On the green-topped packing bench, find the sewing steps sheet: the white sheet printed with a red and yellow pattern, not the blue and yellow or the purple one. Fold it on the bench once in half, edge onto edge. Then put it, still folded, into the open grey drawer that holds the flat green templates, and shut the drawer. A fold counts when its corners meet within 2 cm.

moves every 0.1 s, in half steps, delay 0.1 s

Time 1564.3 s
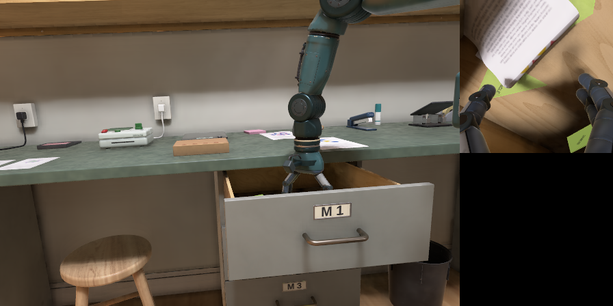C510 R539563416500600500427500569090t500447622i510552623m490552623e557456399

R503486492500536500500
R501486490500534500500
R501488490500534500500
R503488492500534500500
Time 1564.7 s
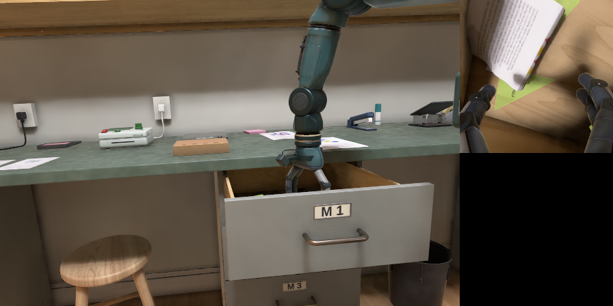C510 R539560414500600500452500587090t500447622i510552623m490552623e556452398

R503486492500534500500
R501486490500534500500
R501488490500534500500
R503488492500534500500
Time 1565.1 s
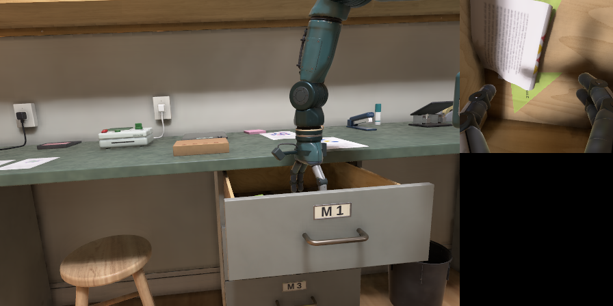C510 R540557412500600500476500597090t500447622i510552623m490552623e556449396

R503490494500528500500
R503494494500518500500
R501496496500510500500
R501500499
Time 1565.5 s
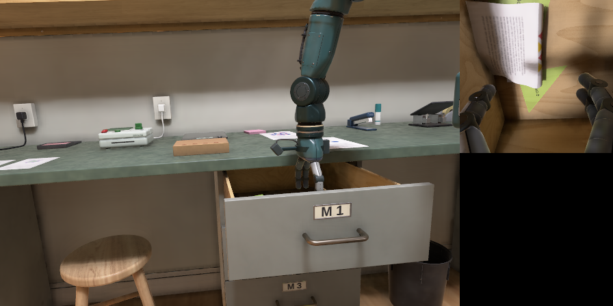C510 R540555411500600500491500600090t500447622i510552623m490552623e557447395

hold
hold
R499502499500490500500t500505500i500496500m500496500
R494506500499480501500t500512500i500489500m500488500
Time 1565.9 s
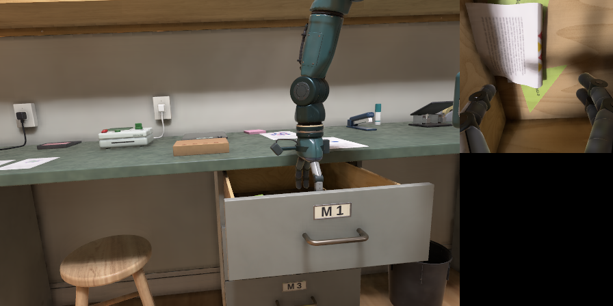C510 R540555411500600500491500600090t500447622i510551623m490552623e557447395

R493508501499474501500t500512500i500489500m500488500
R490510501499468501500i500489500m500488500
R490512501497464503500t500505500i500489500m500488500
R490512501497464503500t500504500i500488500m500488500
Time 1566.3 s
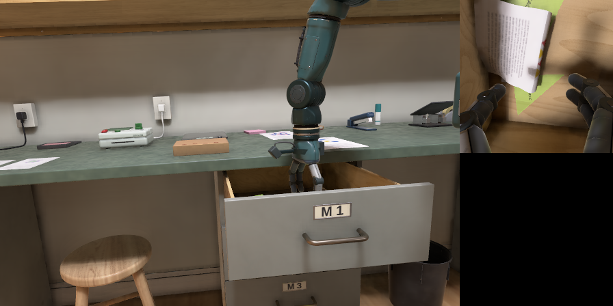C510 R537557412499600498469501595065t500459622i510539623m490538623e556449395

R490510501499464501500t500505500i500488500m500488500
R489510500497464500500t500507500i500488500m500488500
R490512501496466501500t500508500i500488500m500488500
R490512501497466503500t500511500i500488500m500488500
